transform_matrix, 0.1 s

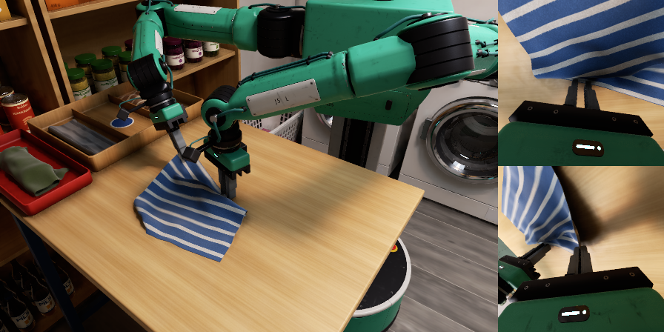R 411 -379 48, 16 44 -88, -50 -74 -46, 2. L 471 -235 17, 0 1 -100, -54 -84 -1, 13. Base. Camera 1061 46 551, -76 -29 -58, -36 93 -1
right matrix: 0.852 -0.498 0.160 0.411 -0.513 -0.735 0.443 -0.379 -0.103 -0.460 -0.882 0.048; gripper: 0.002
left matrix: 0.844 -0.536 0.001 0.471 -0.536 -0.844 0.005 -0.235 -0.002 -0.005 -1.000 0.017; gripper: 0.013
base: 0.000 0.000 0.000

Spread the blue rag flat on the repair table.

right matrix: 0.852 -0.499 0.159 0.411 -0.513 -0.735 0.443 -0.379 -0.104 -0.459 -0.882 0.048; gripper: 0.000
left matrix: 0.844 -0.536 0.003 0.473 -0.536 -0.844 0.004 -0.236 0.000 -0.005 -1.000 0.012
